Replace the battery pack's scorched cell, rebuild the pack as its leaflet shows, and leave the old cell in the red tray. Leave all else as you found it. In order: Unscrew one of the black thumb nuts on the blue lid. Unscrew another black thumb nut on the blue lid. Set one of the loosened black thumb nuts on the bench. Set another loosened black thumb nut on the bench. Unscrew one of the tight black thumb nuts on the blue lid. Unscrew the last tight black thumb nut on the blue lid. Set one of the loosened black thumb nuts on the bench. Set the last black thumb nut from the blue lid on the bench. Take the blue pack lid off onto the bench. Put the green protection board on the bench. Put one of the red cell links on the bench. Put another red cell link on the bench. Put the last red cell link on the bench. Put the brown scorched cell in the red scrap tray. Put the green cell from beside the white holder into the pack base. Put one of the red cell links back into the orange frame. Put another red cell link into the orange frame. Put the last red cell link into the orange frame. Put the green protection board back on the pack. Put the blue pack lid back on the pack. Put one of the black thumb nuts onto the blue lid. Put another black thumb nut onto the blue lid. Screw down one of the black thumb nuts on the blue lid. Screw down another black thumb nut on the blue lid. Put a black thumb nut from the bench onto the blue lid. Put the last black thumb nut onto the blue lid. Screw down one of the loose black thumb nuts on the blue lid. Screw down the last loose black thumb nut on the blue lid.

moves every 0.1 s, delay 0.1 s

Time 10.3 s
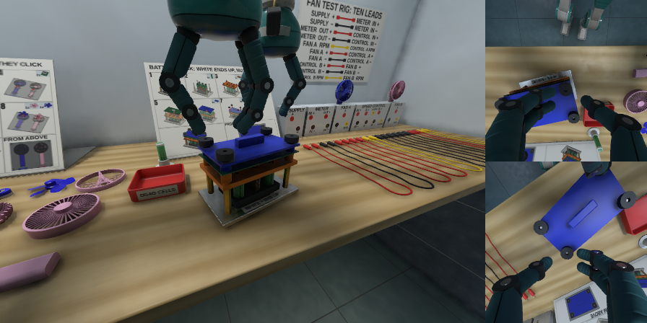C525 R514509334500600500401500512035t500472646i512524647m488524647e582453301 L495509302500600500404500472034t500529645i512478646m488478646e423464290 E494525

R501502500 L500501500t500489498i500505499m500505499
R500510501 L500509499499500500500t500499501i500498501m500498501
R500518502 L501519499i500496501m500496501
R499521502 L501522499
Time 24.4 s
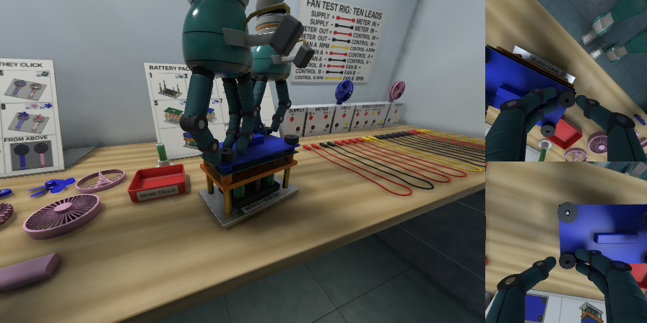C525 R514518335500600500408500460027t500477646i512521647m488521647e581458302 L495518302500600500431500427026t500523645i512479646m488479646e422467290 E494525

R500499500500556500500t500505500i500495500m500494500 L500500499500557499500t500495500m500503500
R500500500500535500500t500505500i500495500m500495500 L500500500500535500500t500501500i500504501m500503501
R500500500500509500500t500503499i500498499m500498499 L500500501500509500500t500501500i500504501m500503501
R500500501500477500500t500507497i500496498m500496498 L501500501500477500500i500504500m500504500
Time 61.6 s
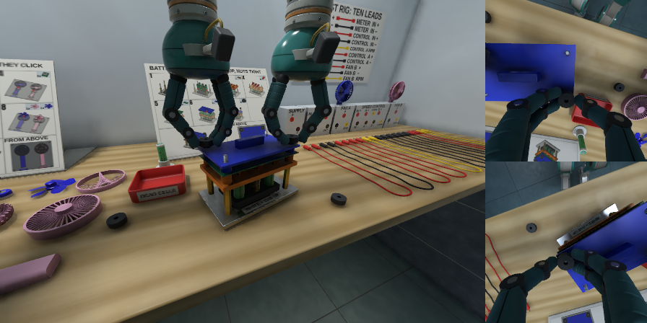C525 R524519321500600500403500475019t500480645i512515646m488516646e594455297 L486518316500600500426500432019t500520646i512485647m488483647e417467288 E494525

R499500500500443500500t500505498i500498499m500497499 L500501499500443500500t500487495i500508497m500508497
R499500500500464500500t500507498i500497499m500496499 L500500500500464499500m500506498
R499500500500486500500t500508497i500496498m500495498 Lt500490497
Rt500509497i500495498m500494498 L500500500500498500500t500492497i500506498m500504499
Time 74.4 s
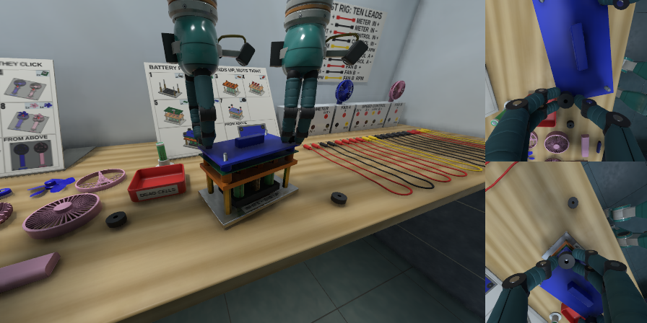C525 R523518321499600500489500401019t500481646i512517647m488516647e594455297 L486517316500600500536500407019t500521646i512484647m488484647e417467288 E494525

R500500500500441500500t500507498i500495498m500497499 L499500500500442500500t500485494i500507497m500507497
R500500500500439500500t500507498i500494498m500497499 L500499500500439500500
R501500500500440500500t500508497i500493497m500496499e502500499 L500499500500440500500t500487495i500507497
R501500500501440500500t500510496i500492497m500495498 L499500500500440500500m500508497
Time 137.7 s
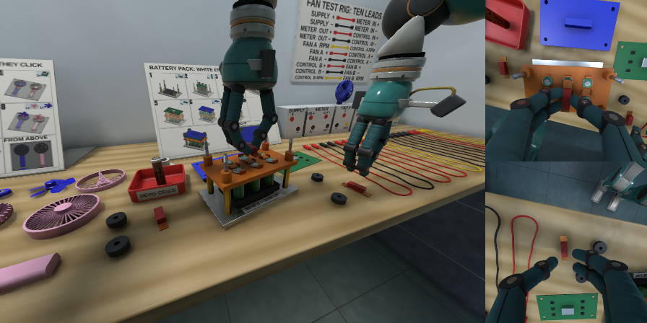C525 R561534321500600500417500444021t500479646i512517647m488518646e619457279 L505522318500600500583500555008t500513645i512488647m488487646e435468292 E494525

Rt500501500
Ri500501500 L499501500502499499500
L498505501509497495500
L497510501517496492500
L497510498516498491500
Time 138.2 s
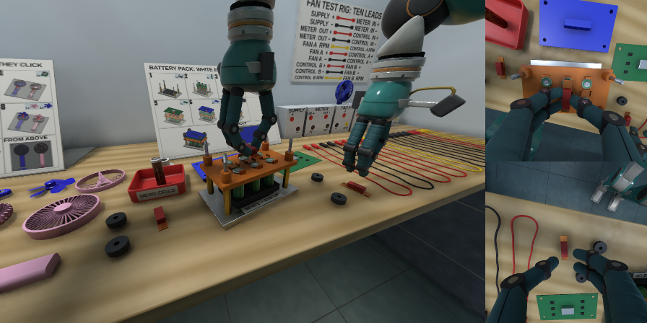C525 R561534321500600500417499444021t500480645i512518647m488518647e619457279 L504524318504599510582491557008t500513645i512488647m488487646e428470291 E494525

L499507497510500492500
L500504498505500495500
L500502498
L502502498
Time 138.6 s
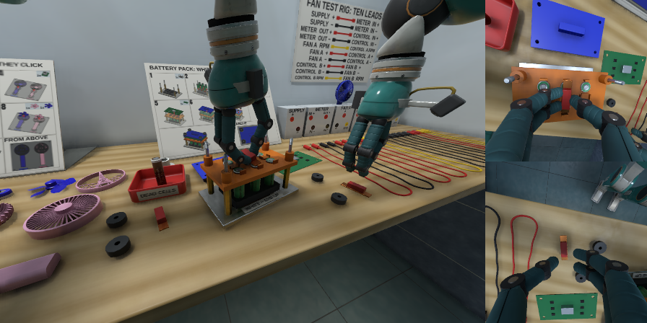C525 R561534321500600500417500444021t500480645i512519647m488518647e619457279 L504526318513596524579475556008t500513645i512488647m488487646e423472290 E494525

L502502498498500500500
L501502500494501497500
L499503501491501494500
L498503501494501496500
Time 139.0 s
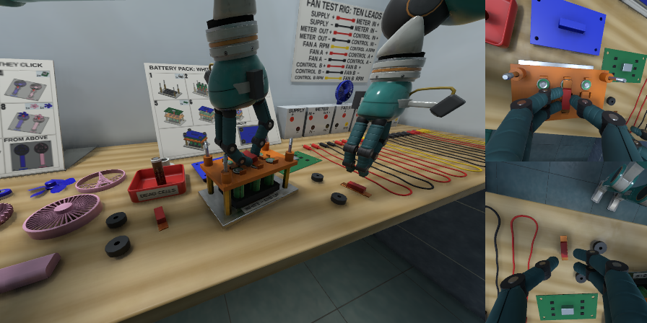C525 R561534321500600500417499444021t500480645i512519647m488518647e619457279 L504526317517597518579476556008t500513645i512488647m488488646e421474289 E494525

L498503500
L498502499498500501500
L498502499497500504500
L501503501493500511500
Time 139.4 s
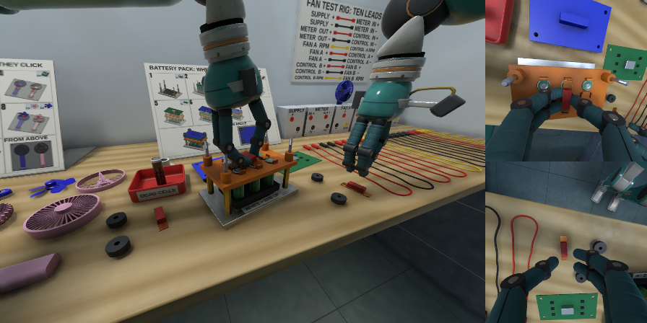C525 R561534321500600500417500444021t500480645i512519647m488518647e619457279 L504526317518597514579477557008t500513645i512489647m488488646e422474289 E494525

L502503503489500516500
L503503503490500515500
L502503502494500510500
hold
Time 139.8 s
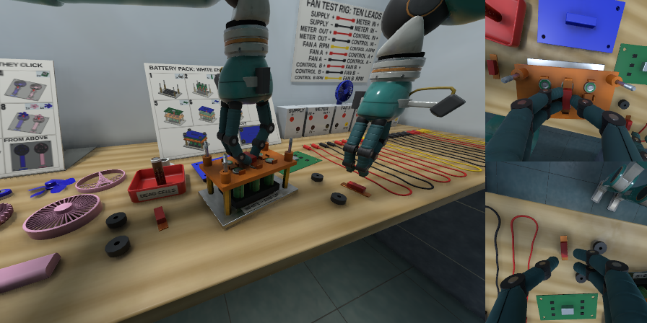C525 R561534321500600500417500444021t500480645i512519647m488518647e619457279 L504527318500600501581499558008t500513645i512489647m488488646e435470292 E494525

L499503500499500502500
hold
hold
L500500500500500500500
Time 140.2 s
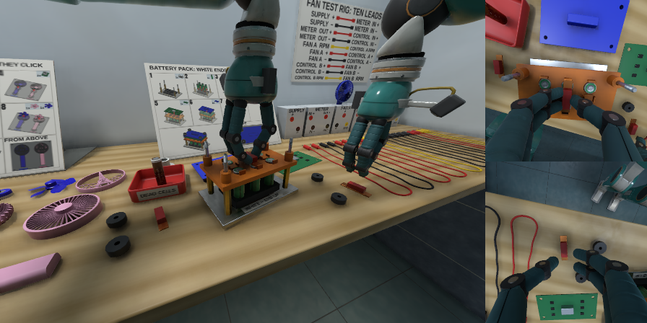C525 R561534321500600500417500444021t500480645i512519647m488518647e619457279 L505527318498600500581502558008t500513645i512489647m488488646e436470292 E494525

hold
hold
hold
R501511500 Lt500490496i500508497m500506498
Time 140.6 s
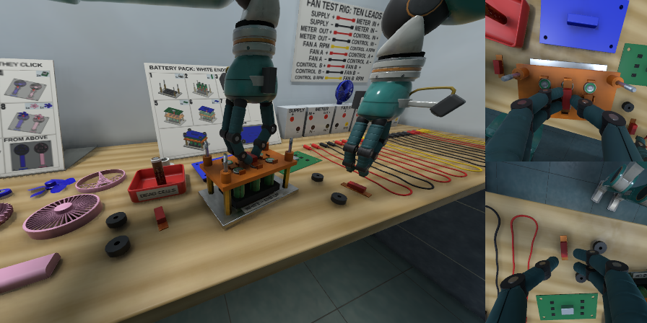C525 R561534321500600500417500444021t500480645i512519647m488518647e619457279 L505527318498600500581501558008t500513645i512489647m488488646e436470292 E494525

R503522500 Lt500496498i500503498m500503499
R503526500 Lt500501500i500499500m500499500
R502523501t500504500i500495500m500495500 L500499500t500502500i500498500m500498500
R501514501501500500500t500505500m500494500 L499489500500500499500t500503500i500497500m500497500
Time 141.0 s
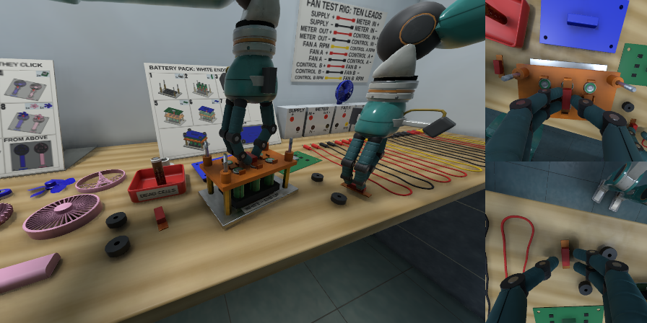C525 R562544322500600499417499444020t500481645i512518647m488518647e619462280 L505527318498600500581502558011t500515645i512487647m488486647e436470292 E494525

R500505500i500494500m500494500 L499477500500500498500t500504500i500496500m500496500
Rt500505500i500494500m500494500 L498468499t500504500i500495500m500496500
R500498499t500505500i500494500m500494500 L494468497
R501488500t500501499i500499499m500498499 L481479492t500501500
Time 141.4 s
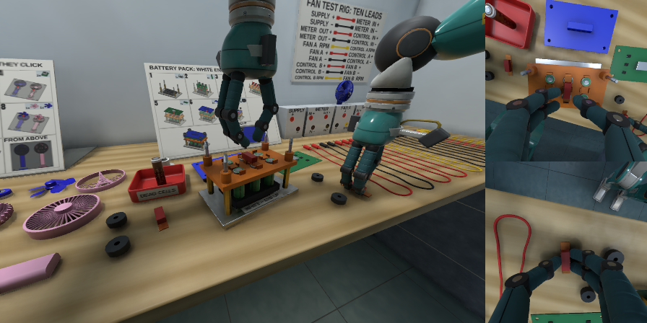C525 R562545321500600500417500444010t500485646i512512648m488512648e619462280 L503515317500600501581500558020t500519645i512482647m488482646e433464292 E494525

R500476500t500505498i500496498m500495498 L467491486500501500500
R491466499t500510495i500493496m500492496 L453498479499502500500
R481460499t500512495i500491496m500491496 L446502475499502500500
R472454501m500491496e485482512 L446511475
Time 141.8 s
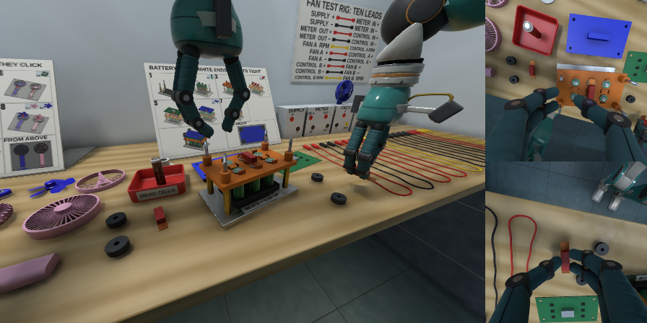C525 R558531321500600501417500444008t500486645i512512646m488511647e619457280 L485513309500600501582500557021t500520645i512481647m488482647e414463287 E494525

R465451503t500512495i500491497m500491496 L450522478500501500500
R455459503 L463536485
R446470502 L476546491499501500500
R440483503 L488542495
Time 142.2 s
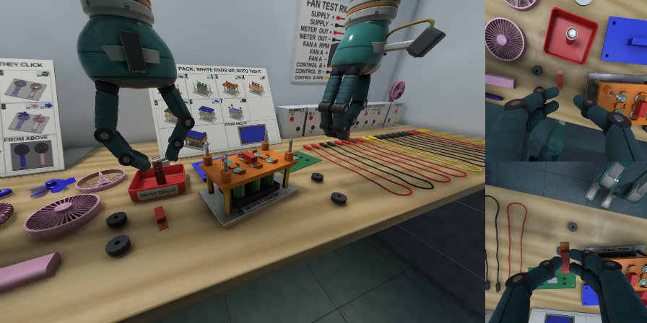C525 R540514322500600500417500444008t500486645i512511647m488511647e607451289 L469527302500600500583499556021t500520646i512481647m488482647e398471278 E494525

R438491504 L493529497
R445497503 L497515498
R456501501e460500516
R471509500e475502509
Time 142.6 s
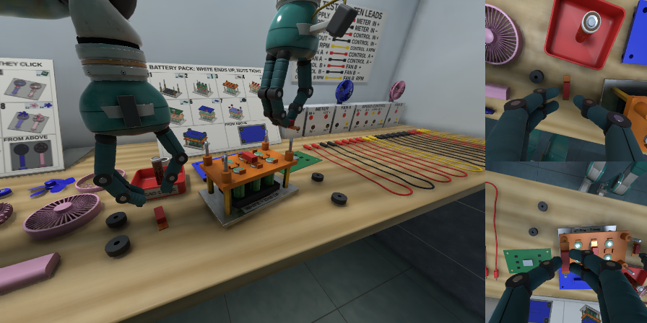C525 R516512323500600500417500444008t500486645i512511647m488511647e587451299 L467535301500600500583500555021t500520645i512481647m488482647e396475277 E494525

R484515500
R494522500
R499522500
R501514500
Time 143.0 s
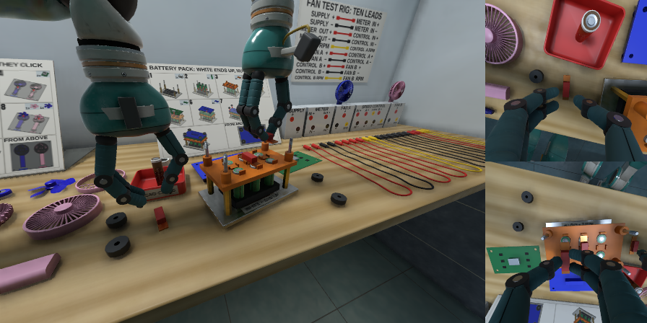C525 R512520323500600500417500444008t500486645i512511647m488511647e583455301 L467535301500600500583500555021t500520645i512481647m488482647e396475277 E494525

hold
hold
hold
R498505498509499494500
R496510497517497489500
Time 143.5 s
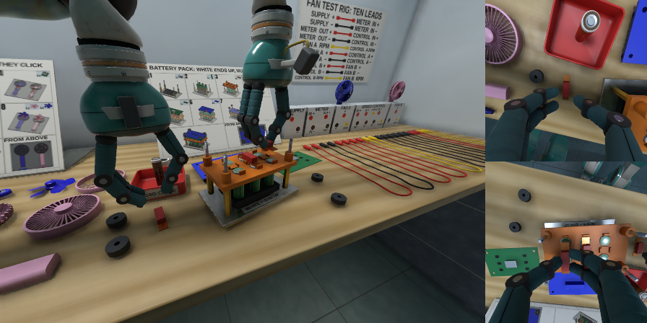C525 R512521324501600502417501445008t500486645i512511647m488511647e582456301 L467535301500600500583500555021t500520645i512481647m488482647e396475277 E494525

R495510497517497489500
R498507498511499492500
R501504497505500495500
R502503496
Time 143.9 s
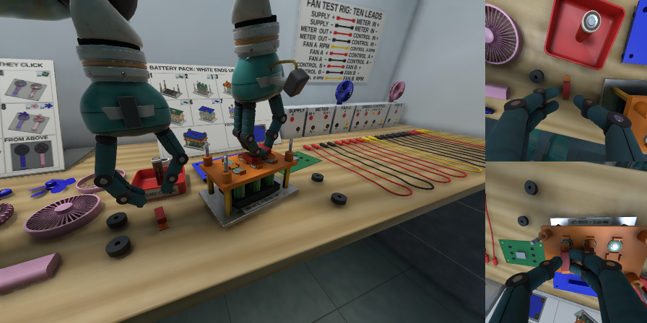C525 R511525323515596522420525445008t500486645i512511647m488511647e576454303 L467535301500600500583500555021t500520645i512481647m488482647e396475277 E494525

R501503496
R501503497499501500500
R500504499495501497500
R499505500491501494500
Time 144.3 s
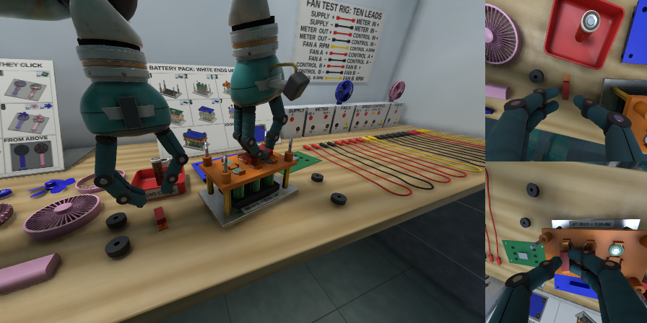C525 R512525322516596522420525445008t500486645i512510646m488511647e575455303 L467535301500600500583500555021t500520645i512481647m488482647e396475277 E494525

R498504500493501495500 L500500500
R498504498
R497504498499500501500
R497504498497500503500
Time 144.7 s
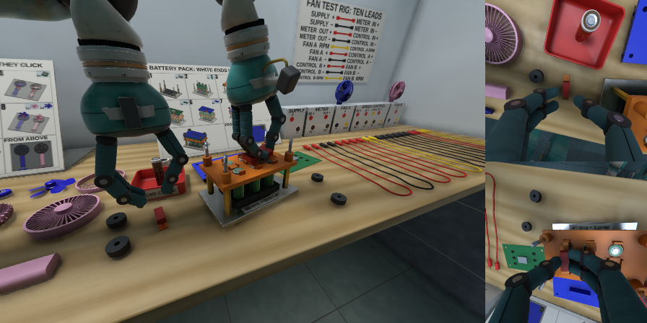C525 R511525322521597514421525444008t500485645i512510646m488509646e572455303 L467535301500600500583500555021t500520645i512481647m488482647e396475277 E494525

R499504499492500510500i500494497m500494498
R501504501489500516500
R503503502491500514500
R502502502494500509500
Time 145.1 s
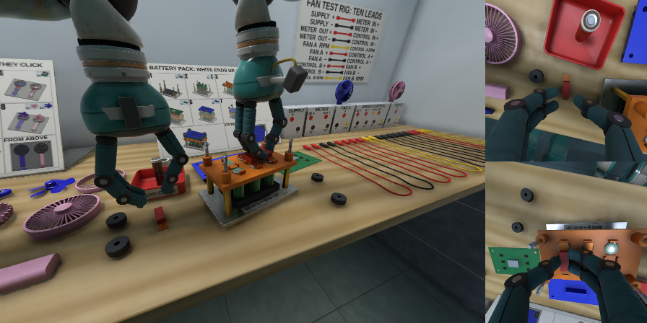C525 R511526322505600504418506443008t500485645i512510646m488510646e581459302 L467535301500600500583500555021t500520645i512481647m488482647e396475277 E494525

R501501501
hold
hold
Rt500506498i500496499m500496499 L500512499
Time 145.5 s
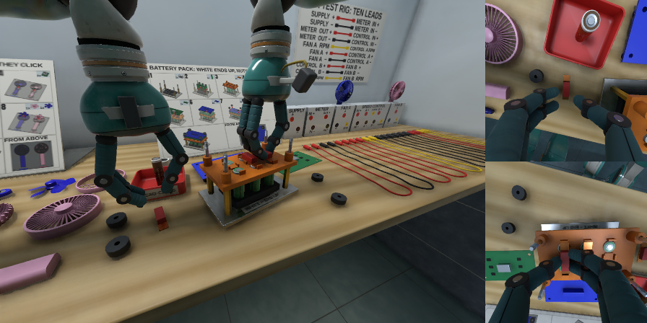C525 R512526322500600500418500443008t500486645i512511646m488510647e583459301 L467535301500600500583500555021t500520645i512481647m488482647e396475277 E494525

Rt500499500i500499500m500499500 L500524498
Rt500498500i500501500m500501500 L499528498
R500499500t500497500i500503500m500503500 L499524500t500496500i500505500m500504500
R500488499t500497500i500504500m500504500 L500514501t500495500i500506500m500505500
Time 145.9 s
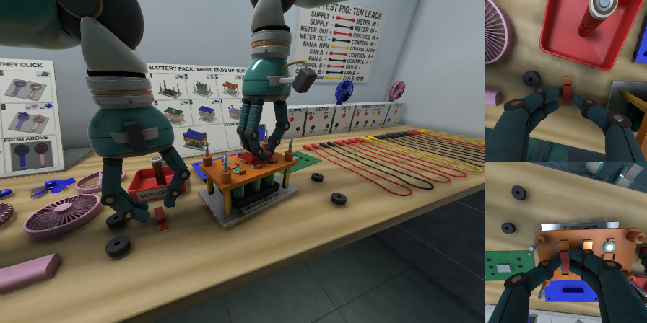C525 R512526322500600500418500443011t500483645i512512647m488512647e583459301 L467544301500600500583500555021t500519645i512481647m488482647e396481276 E494525

R501475500500499500500t500501500i500500499m500500499 Lt500495500i500506500
R501467503500497500500t500493500i500508500m500509500 Lt500495500i500505500m500505500
R504469507500493500500t500495500i500508500 L500501499t500495500i500506500m500505500
R513480518500479500500m500508500 L501492499t500500499m500501500
